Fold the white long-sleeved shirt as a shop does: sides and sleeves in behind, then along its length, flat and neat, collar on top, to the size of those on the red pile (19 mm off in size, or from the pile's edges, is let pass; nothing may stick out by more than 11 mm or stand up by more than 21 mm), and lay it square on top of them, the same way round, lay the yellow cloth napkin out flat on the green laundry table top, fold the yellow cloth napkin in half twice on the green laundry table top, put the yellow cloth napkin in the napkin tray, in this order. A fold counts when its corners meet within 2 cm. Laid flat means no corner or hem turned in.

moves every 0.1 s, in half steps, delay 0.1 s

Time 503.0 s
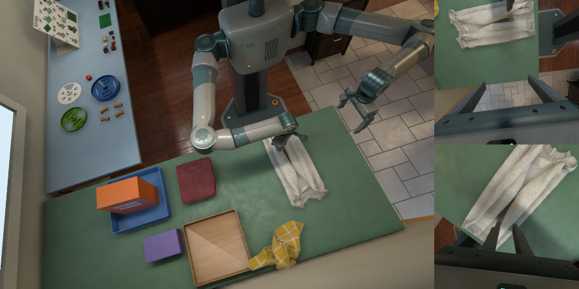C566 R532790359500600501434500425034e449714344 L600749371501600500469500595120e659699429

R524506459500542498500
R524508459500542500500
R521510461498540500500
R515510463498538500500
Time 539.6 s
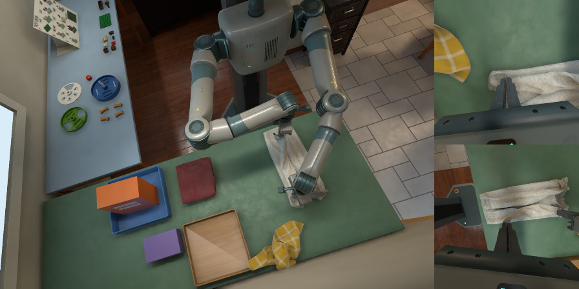C566 R530765366500600500504500400002e449699344 L544806301500600500471501596006e578726379

L504502494
hold
hold
hold
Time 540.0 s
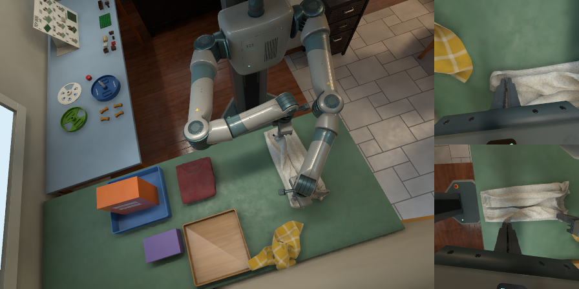C566 R530765365500600499510499400002e448699344 L544807299500600499470501596006e574727379

hold
L502498504
R500500502
R496504504
R488510510
R475520517
R465528525502498500500
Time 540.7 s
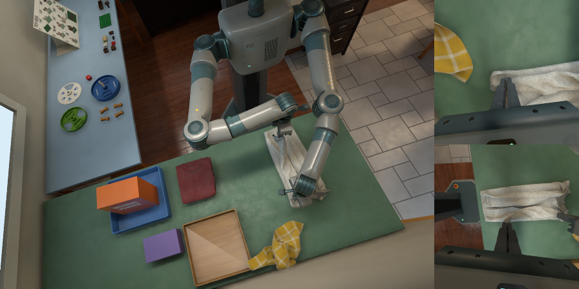C566 R529766365500600499510499400002e447700344 L544807299500600499470501596006e574727379

R461534533
R461536535502500502500
R465540535
R467544535e480526501
